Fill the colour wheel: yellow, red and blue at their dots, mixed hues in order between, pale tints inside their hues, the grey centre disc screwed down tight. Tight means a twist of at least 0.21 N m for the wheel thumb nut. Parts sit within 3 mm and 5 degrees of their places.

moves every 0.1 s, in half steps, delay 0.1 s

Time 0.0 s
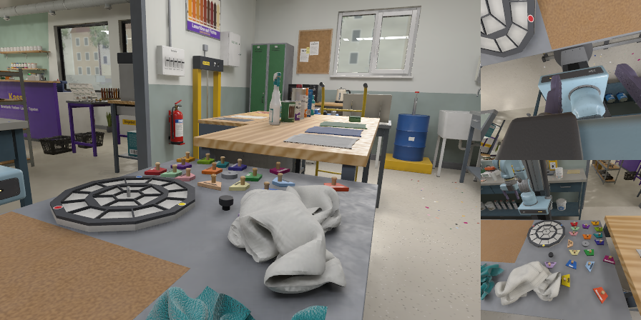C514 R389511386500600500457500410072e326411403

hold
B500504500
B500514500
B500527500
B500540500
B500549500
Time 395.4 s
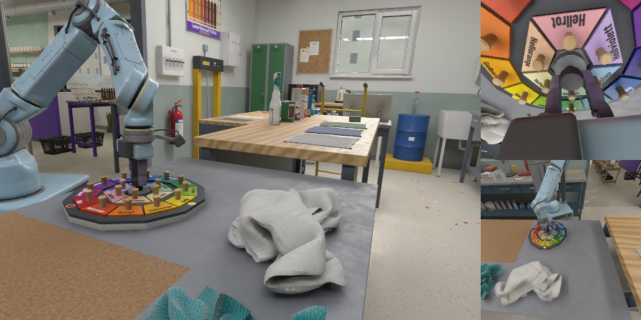C514 R448556417500600500437501577029e407460471

R495502496500538500500
R494502498500540500500
R494504498500540500500
R494502498500538500500
R494502498500540500500
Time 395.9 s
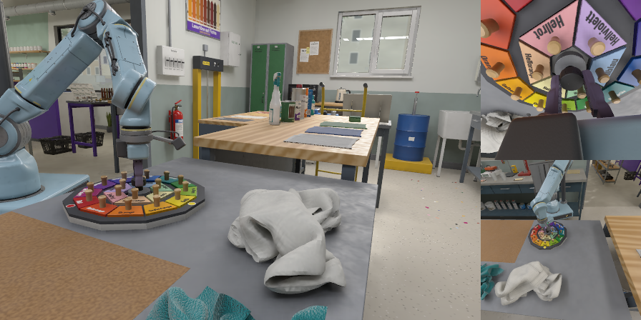C514 R446556416500600499469501595029e409463475

R494502498500540500500
R494502500500540500500
R494504500500538500500
R494504500502538501500
R494502500502538501500
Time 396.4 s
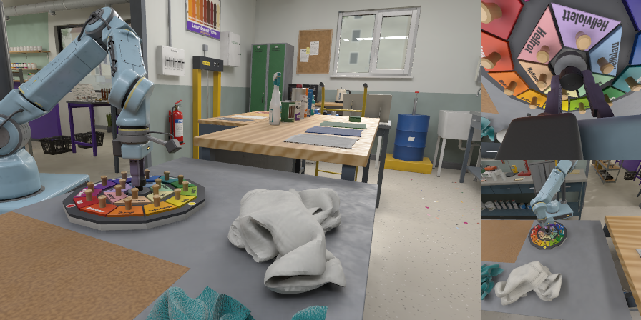C514 R445556416500600499505501600029e412466479

R494502500500536500500
R494502500500530500500
R496502501500520500500
hold
hold
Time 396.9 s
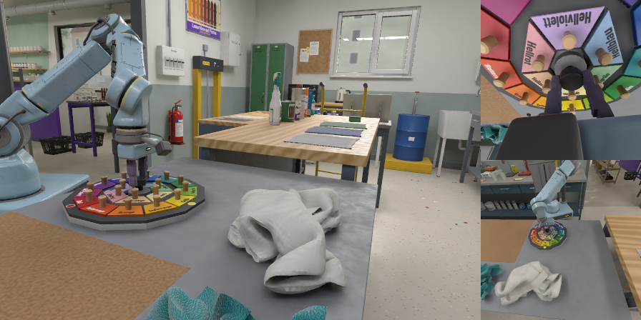C514 R444557416500600500531500595029e413468482

R500500500
hold
hold
hold
R500500500500500500515
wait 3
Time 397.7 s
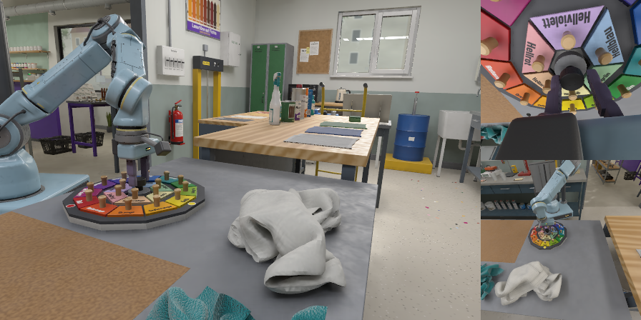C514 R444557416500600500531500595041e413469482

R500500500
R499500496500498500500
R499500491500494500500
R497498489500490500500
R500498492500482500500
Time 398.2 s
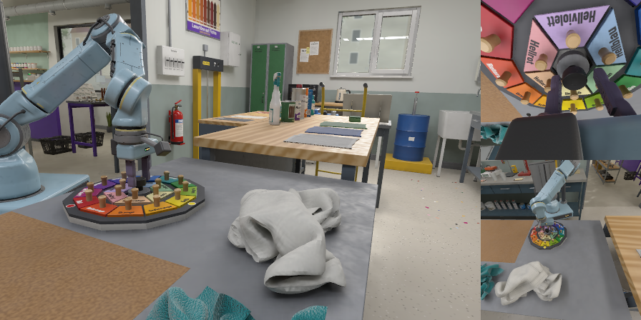C514 R444556415500600500527500596044e413468481

R504498495500472500500
R507498498500464500500
R506498500500462500500
R506500500500462500500
R506500500500462500500
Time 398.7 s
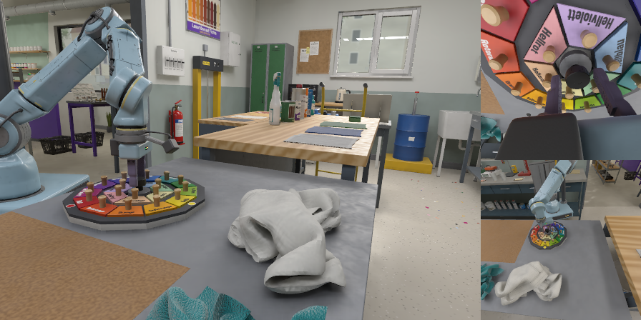C514 R445556414500600500499500600044e411465477

R508500500500462500500
R508500500500462500500
R506500500500462500500
R506498502500462500500
R507500504500462500500
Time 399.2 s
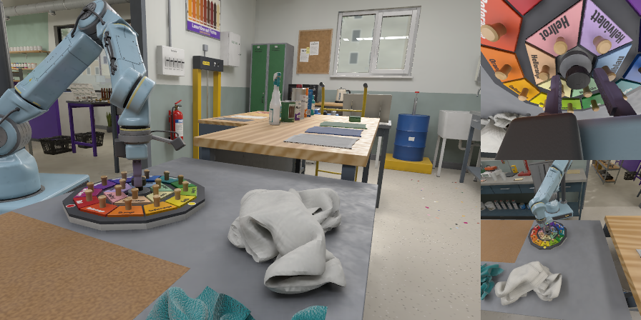C514 R447556414500600500459500591044e409462472

R507502504500462500500
R505502504500462500500
R505500504500462500500
R506500506500462500500
R506498506500460500500
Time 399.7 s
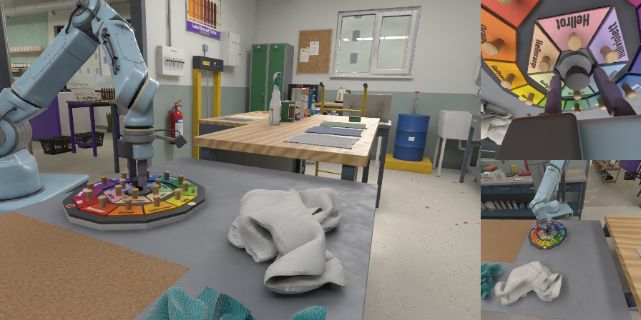C514 R449556415500600500429500571044e407459468

R505498506500460500500
R505498506500462500500
R504500507500462500500
R502500507500462500500
R502500507500462500500
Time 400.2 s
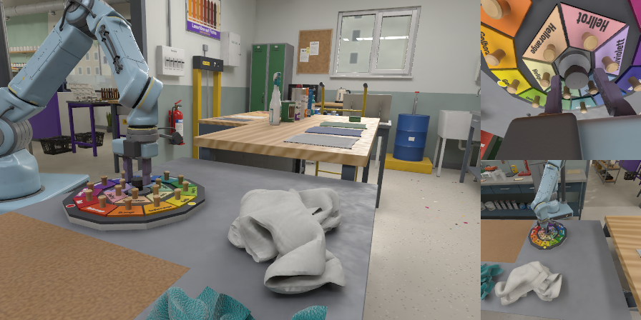C514 R450556417501600500408501540044e404457465

R505500506500462500500
R503500505500462500500
R502500507500462500500
R502500507500464500500
R500502506500462500500
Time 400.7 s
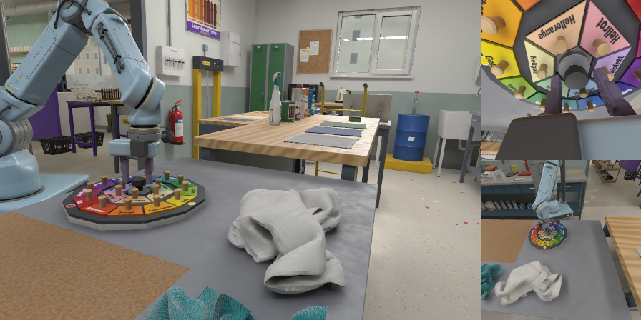C514 R451556419501600500400501505044e402455462

R500500508500462500500
R500500508500462500500
R498500508500462500500
R498498508500462500500
R496498507500462500500
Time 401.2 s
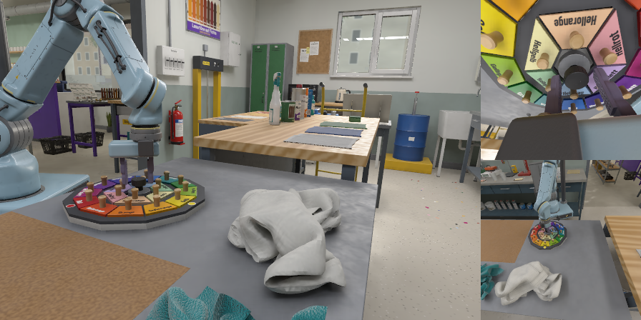C514 R450556421501600500405501468044e399453459

R498500508500462500500
R498500508500462500500
R496500505500462500500
R494502505500462500500
R494502505500462500500
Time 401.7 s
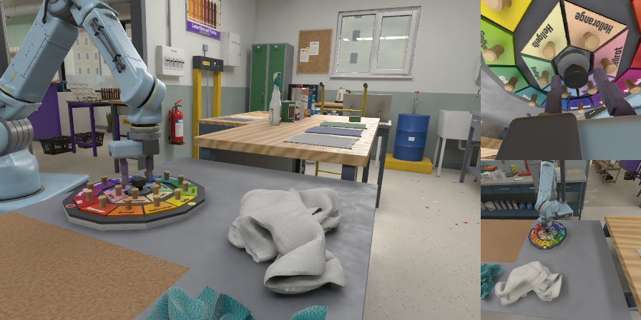C514 R449556423501600500423501436044e397452456

R494500505500462500500
R493500504500462500500
R493500504500462500500
R494500506500462500500
R494500506500462500500
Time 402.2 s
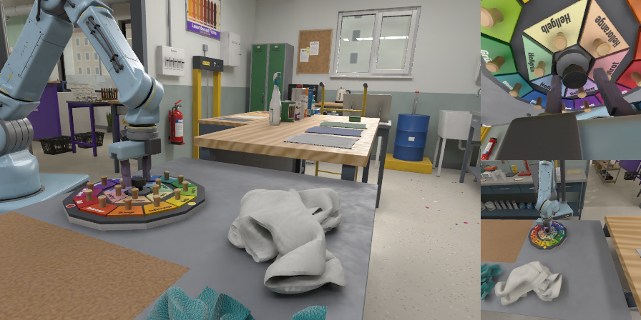C514 R447556424500600501451501413044e394450453

R494500505500462500500
R493500502500462500500
R493500504500462500500
R493500504500462500500
R494500500500462500500
